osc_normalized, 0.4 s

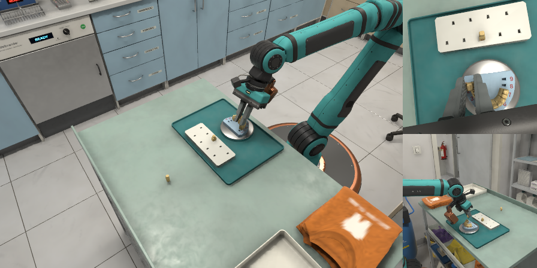R 445 -116 89, 42 -1 -91, -5 -100 -1, 13. Camera 1004 286 732, -47 -50 -72, -72 69 -1

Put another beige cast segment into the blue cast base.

[-0.002, 0.000, -0.112, 0.000, 0.000, 0.000, 0.99]
